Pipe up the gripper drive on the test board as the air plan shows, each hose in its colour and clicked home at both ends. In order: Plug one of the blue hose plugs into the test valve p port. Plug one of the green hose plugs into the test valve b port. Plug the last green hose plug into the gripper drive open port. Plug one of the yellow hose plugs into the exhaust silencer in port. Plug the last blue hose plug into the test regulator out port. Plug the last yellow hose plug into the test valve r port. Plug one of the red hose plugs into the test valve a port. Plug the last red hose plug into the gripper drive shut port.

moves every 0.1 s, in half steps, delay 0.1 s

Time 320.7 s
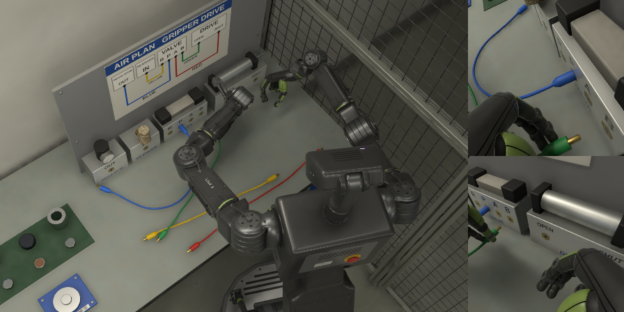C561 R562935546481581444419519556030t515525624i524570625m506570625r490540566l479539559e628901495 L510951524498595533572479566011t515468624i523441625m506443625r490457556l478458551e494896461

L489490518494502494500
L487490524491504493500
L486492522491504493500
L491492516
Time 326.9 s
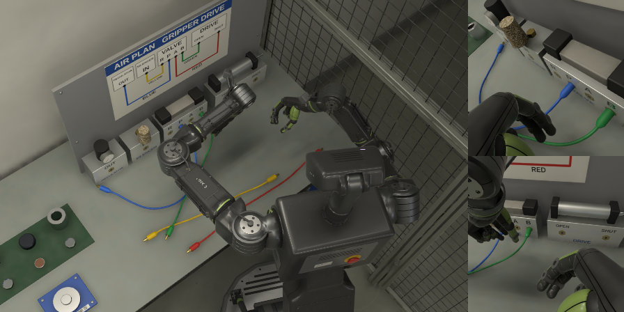C561 R565910506460581456448519583030t515525624i524570625m506570625r490540566l479539559e646921485 L513931516515596523592479531030t515476624i524431625m506431625r490460566l479461560e483879456

hold
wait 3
L502496499
hold
hold
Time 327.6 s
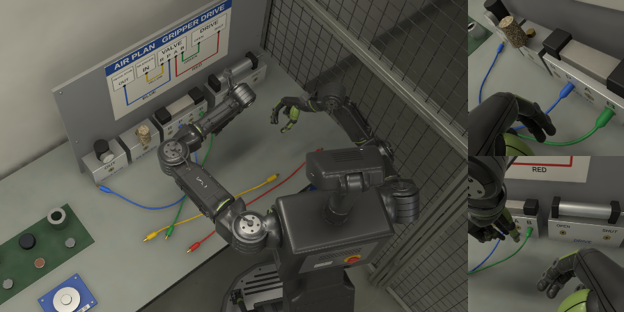C561 R565910506461581456447519583030t515525624i524570625m506570625r490540566l479539559e646921485 L514930517515596523592479532030t515476624i524431625m506431625r490460566l479461560e483879456

hold
Re510494505 L501498497
Re527480512
Re539470516
Re538468517
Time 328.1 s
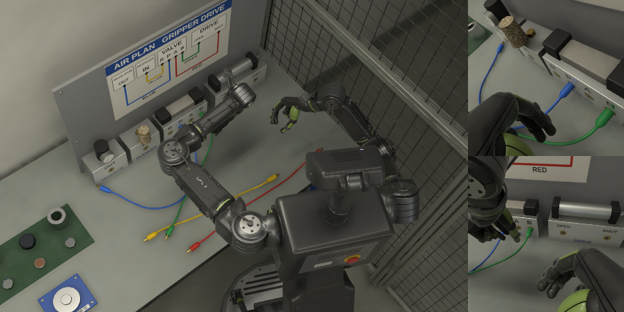C561 R565910506461581456447519583030t515525624i524570625m506570625r490540566l479539559e648919486 L514930516515596523592479532030t515476624i524431625m506431625r490460566l479461560e483879456

hold
hold
hold
hold
B500504504
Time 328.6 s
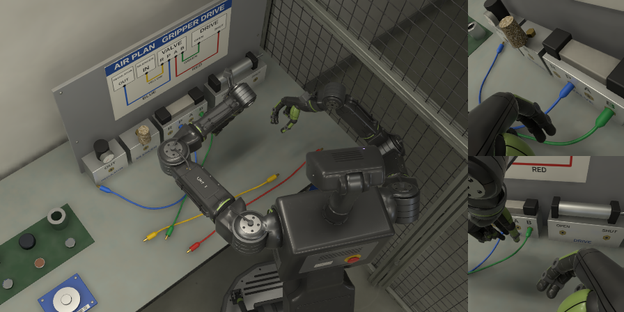C561 R565910506460581456447519583030t515525624i524570625m506570625r490540566l479539559e653915488 L514930516515596523592479532030t515476624i524431625m506431625r490460566l479461560e483879456

B499512511
B497522520
B496531529
B495540537
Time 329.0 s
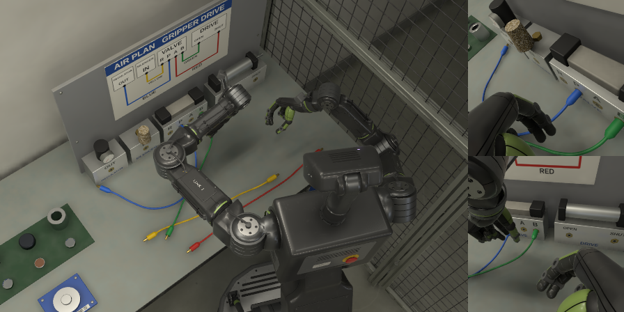C561 R558910504461580455445519581030t515525624i524570625m506570625r490540566l479539559e646915489 L507930513513596523592479535030t515476624i524431625m506431625r490460566l479461560e477879451

B494547543
L499498496500500500500 B493552548
B492556552
B491559555
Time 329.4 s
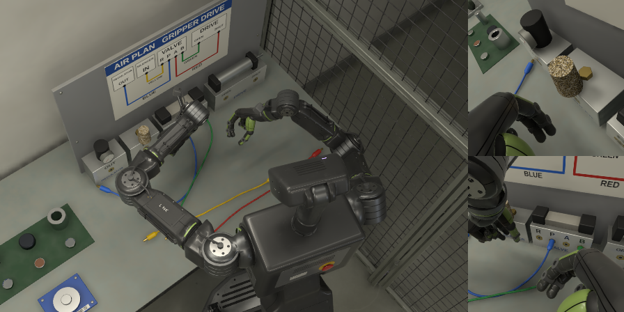C561 R525910491468581450435519573030t515525624i524570625m506570625r490540566l479539559e615915487 L473930493511596524586479546030t515476624i524431625m506431625r490460566l479461560e453879428

B490561557
B490561557
R501498496 B491559555
B492556552
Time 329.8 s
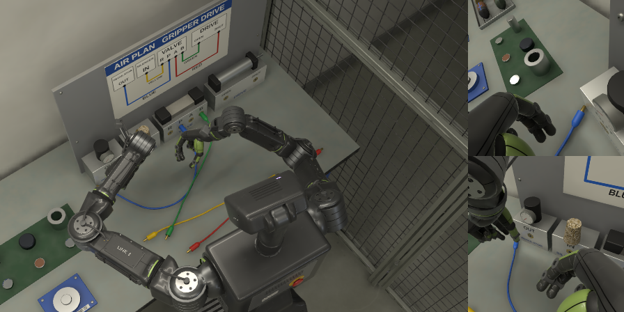C561 R486910467477581445423519561030t515525624i524570625m506570625r490540566l479539559e576915479 L435930460506596526577479560030t515476624i524431625m506431625r490460566l479461560e425879393

B493551548
B494545542
B495538535
B496530527
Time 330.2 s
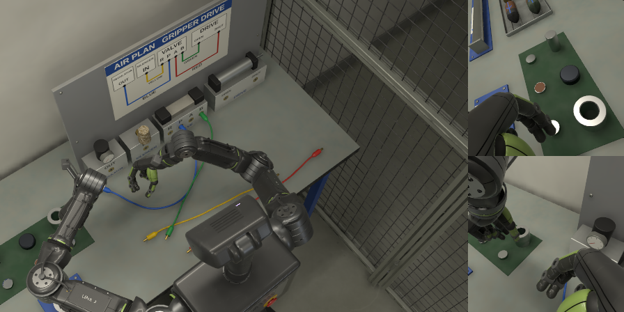C561 R456910442486581443415519549030t515525624i524570625m506570625r490540566l479539559e543915467 L406930427503596527567479571030t515476624i524431625m506431625r490460566l479461560e407879360

B497521520
B499512511
hold
hold
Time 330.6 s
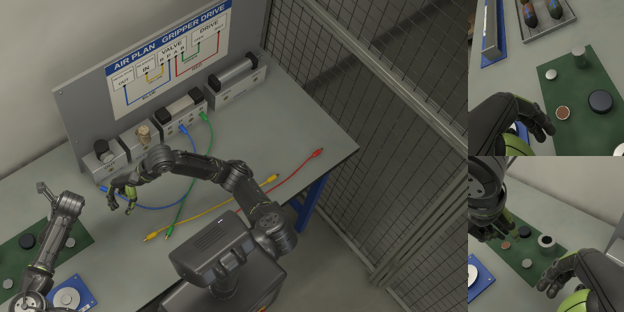C561 R444910429489581442412519543030t515525624i524570625m506570625r490540566l479539559e530915460 L395930411501596527563479575030t515476624i524431625m506431625r490460566l479461560e401879345

L503498503
L501498497
hold
hold
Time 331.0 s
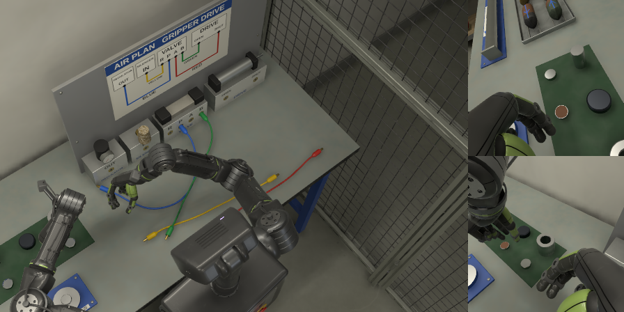C561 R445910431489580442412519544030t515525624i524570625m506570625r490540566l479539559e530915460 L396930413501596526563479575030t515476624i524431625m506431625r490460566l479461560e401879345

hold
hold
hold
R522512503503500501500
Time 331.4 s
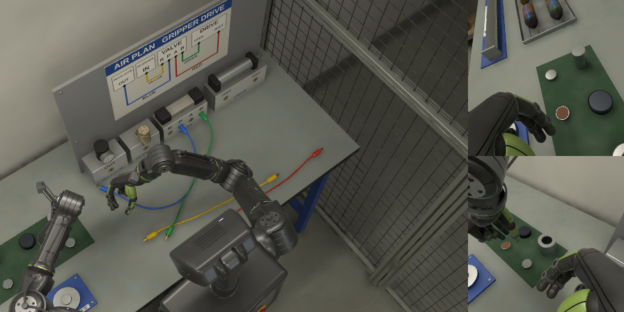C561 R444910430489581442412519544030t515525624i524570625m506570625r490540566l479539559e530915460 L395930412501596527563479575030t515476624i524431625m506431625r490460566l479461560e401879345

R542528506508498504500
R563544512519494506500
R577554515526494508500
R582558516530494508500
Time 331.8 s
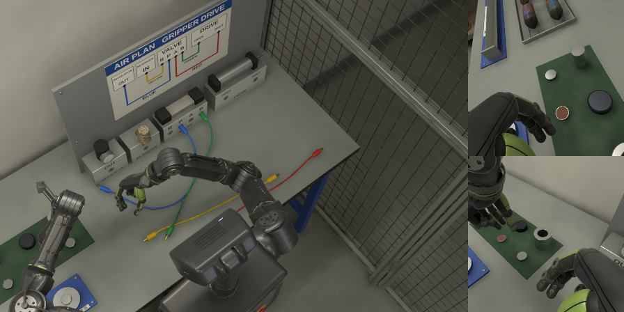C561 R452916432488584448411514543030t515525624i524570625m506570625r490540566l479539559e540919461 L395930412501596527563479575030t515476624i524431625m506431625r490460566l479461560e401879345

R581560514530492507500
R577564514529492503500
R572568513528492501500
R565574509525492500500
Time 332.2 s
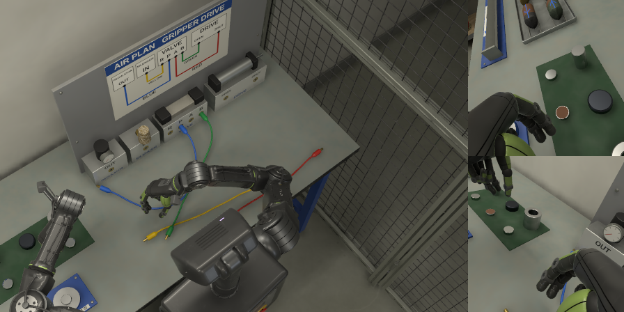C561 R470930436486593467408500540030t515525624i524570625m506570625r490540566l479539559e564922459 L396930412501596527563479575030t515476624i524431625m506431625r490460566l479461560e401879345

R555578506523492498500
R537570504516494499500
R522556501509498497500
R510532499
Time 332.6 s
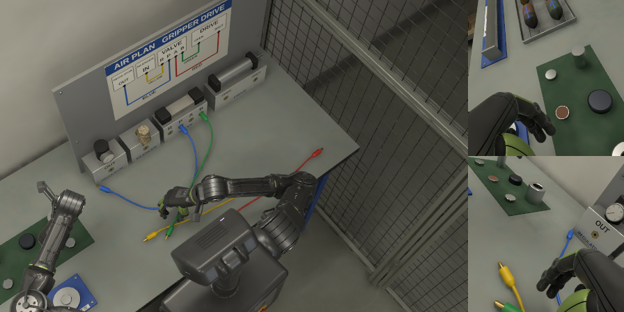C561 R481947439488598483406494534030t515524624i524570625m506570625r490540566l479539559e583921454 L396930412501596527563479575030t515476624i524431625m506431625r490460566l479461560e401879345

R504508499502500499500
hold
hold
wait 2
R497498499
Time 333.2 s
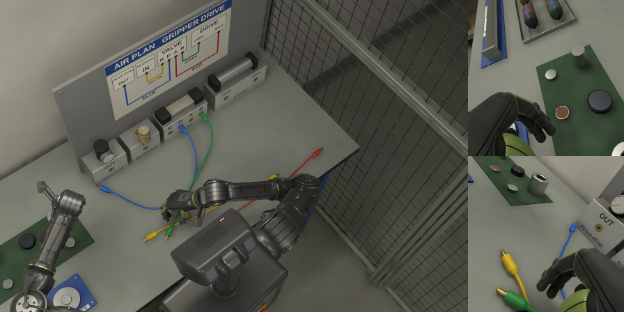C561 R483951439489598485406495534030t515524624i524570625m506570625r490540566l479539559e585922453 L396930412501596527563479575030t515476624i524431625m506431625r490460566l479461560e401879345

hold
hold
R499498498
hold
hold
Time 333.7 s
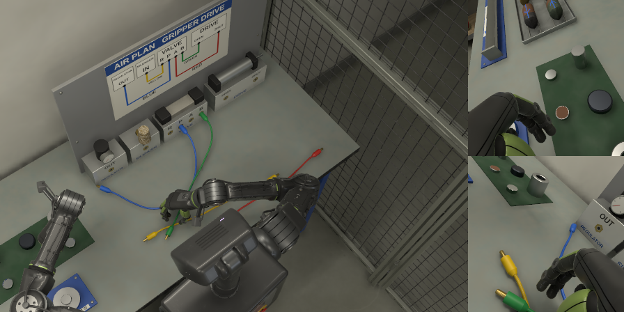C561 R482951439489598485406495534030t515524624i524570625m506570625r490540566l479539559e584922453 L396930412501596527563479575030t515476624i524431625m506431625r490460566l479461560e401879345

R495502485
R487508469500502500500
R482514453500504500500
R477516447500506500500
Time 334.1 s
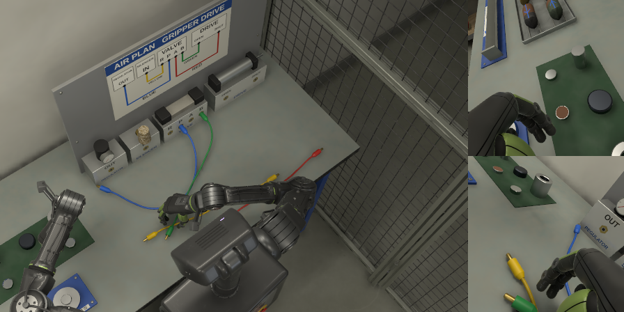C561 R480952435489598485407495535030t515524624i524570625m506570625r490540566l479539559e582925452 L396930412501596527563479575030t515476624i524431625m506431625r490460566l479461560e401879345

R482520455
R490524472500504500500
R495526487
R500524494
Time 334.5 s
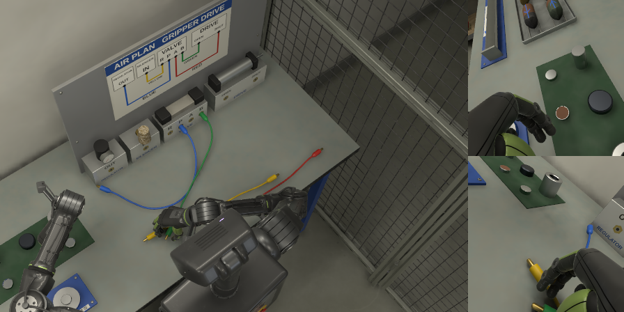C561 R476958427488598485408495538030t515524624i524570625m506570625r490540566l479539559e576932446 L395930412501596527563479575030t515476624i524431625m506431625r490460566l479461560e401879345

R502514499
R502504499
hold
hold
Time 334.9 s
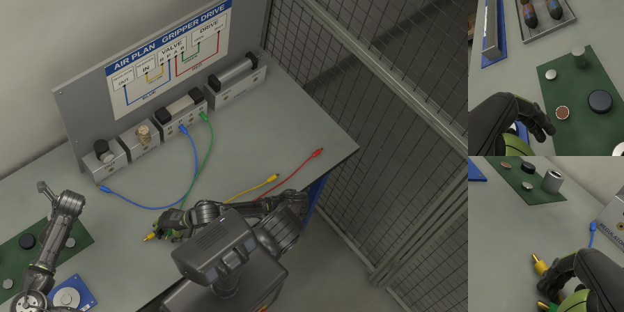C561 R476960427488598485408495538030t515525624i524570625m506570625r490540566l479539559e577933444 L396930412501596527563479575030t515476624i524431625m506431625r490460566l479461560e401879345

R506500511
R509496520t499500501
R513496525
R513496525
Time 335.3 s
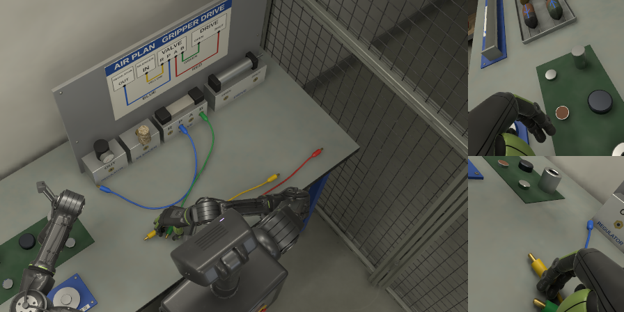C561 R477960430488598485408495538031t515524624i524570625m506570625r490540566l479539559e578932445 L395930412501596527563479575030t515476624i524431625m506431625r490460566l479461560e401879345

R513498525
R510498522
R506498513
Rt500500499
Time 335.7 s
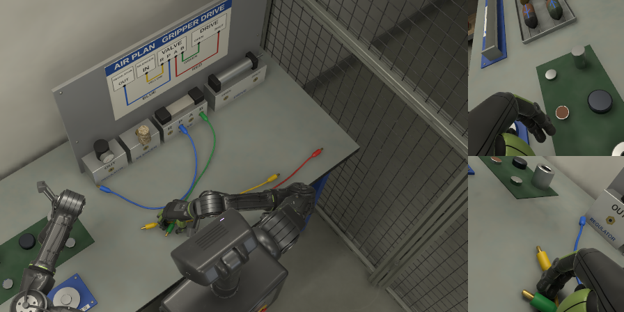C561 R480959435488598485408495538030t515524625i524570625m506570625r490540566l479539559e582928448 L396930412501596527563479575030t515476624i524431625m506431625r490460566l479461560e401879345

hold
hold
hold
hold
R501498504500504500500
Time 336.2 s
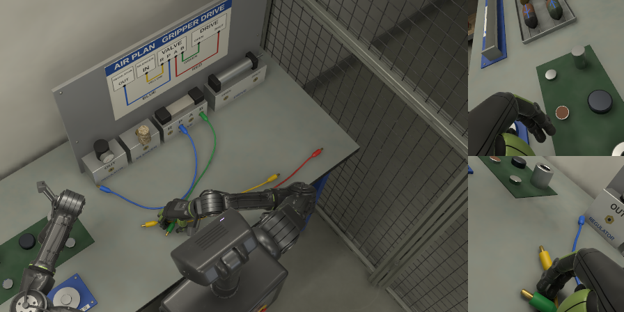C561 R480960435488598485408495538030t515525624i524570625m506570625r490540566l479539559e582928448 L396930412501596527563479575030t515476624i524431625m506431625r490460566l479461560e401879345

R501500510500508500500t500505500i500495500m500495500
R503500514500510500500t500511500i500489500m500489500
R503500514501510502500m500489500
R503500508t501503500i500499500m500499500r500500499
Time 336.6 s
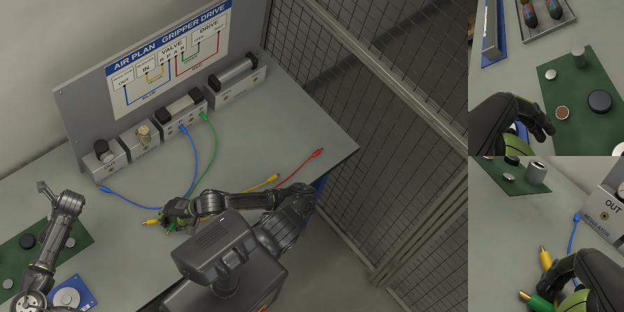C561 R480960437487598485410495543022t515528624i524565625m506565625r490540566l479539559e583928448 L396930412501596527563479575030t515476624i524431625m506431625r490460566l479461560e401879345

R503500501502502499500t501510497i499496498m500496498r500500497l500500498
R502502499t502517494i498492497m500492496
Rt501517495r500500497l500500497
R501502497r500500497
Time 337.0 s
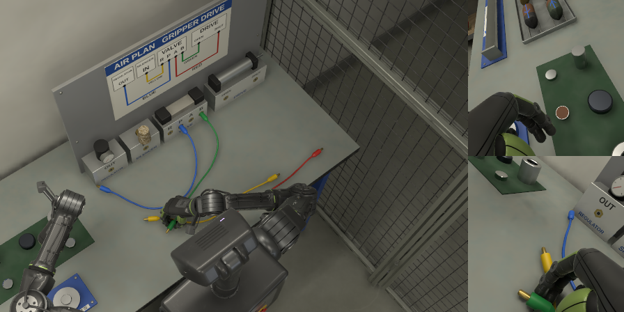C561 R480960439486598486411494545013t515534624i524562625m506561625r490540564l479539558e583928447 L396930412501596527563479575030t515476624i524431625m506431625r490460566l479461560e401879345

Rr500500497l501500498
Rr500500497l501501498
R501500497m499492497r500500497l501501498
hold
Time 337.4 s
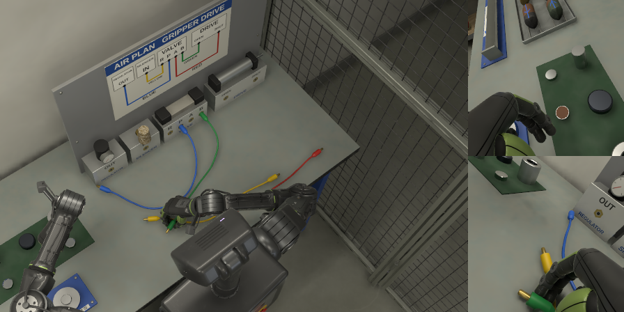C561 R480960439486598486411494545012t515535624i523561625m507561625r490540561l479540555e583928447 L396930412501596527563479575030t515476624i524431625m506431625r490460566l479461560e401879345

R501496497r500501497l500500498
R501488497
R503478501 L504498501
R505462509501502502500r499501498l500501498 L522498514501502502500e505484520
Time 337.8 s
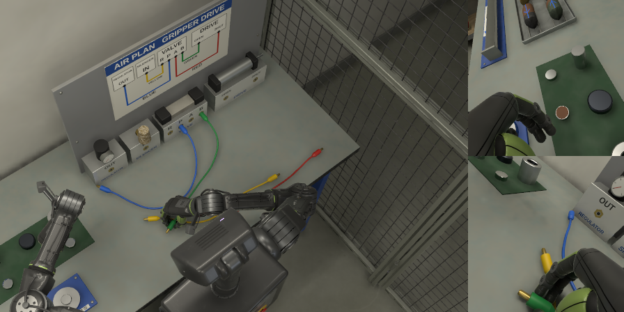C561 R480959439487598486411494545012t515534624i523561625m506561625r491541558l479540553e583928447 L396930412501596527563479575030t515476624i524431625m506431625r490460566l479461560e401879345

R509448520501508504500e504480518 L543498527503508501500e509480533
R515438537502518506500 L559498541503518503500e516492539
R517432554503528508500r500502499l500501499e512472515 L565500547506528506500e516498539
R517450562503534508500 L562504544508534506500
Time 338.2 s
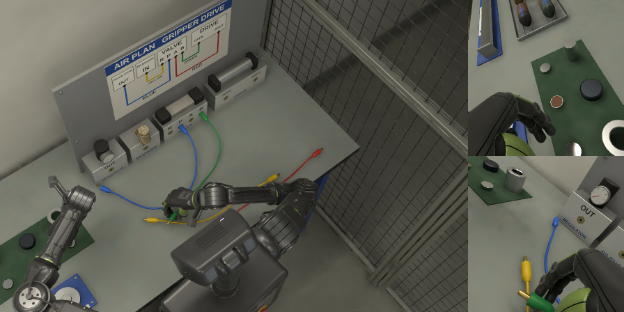C561 R482949444483598488415491551012t515534624i523561625m506561625r490541556l479541551e584923451 L403930418501596528568479570030t515476624i524431625m506431625r490460566l479461560e403877351

R518466570502536506500 L556500538508534506500
R515474579502536506500 L554496538510534505500
R513486586502536506500 L554502538510534505500
R514490595502536506500 L551502537510534505500
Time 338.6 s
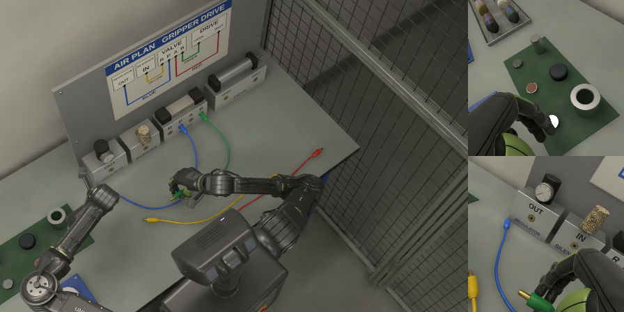C561 R485940460476597495432487572012t515534624i523561625m506561625r490543555l478542550e587921452 L416931428505594533584479549030t515476624i524431625m506431625r490460566l479461560e405877357

R517492598502536506500 L552500539510536503500e512498521
R522494598502536506500 L552500539510536503500e511498519
R524494600501536504500 L553498537511534502500e514512521
R530494598501536504500 L553500537511534500500
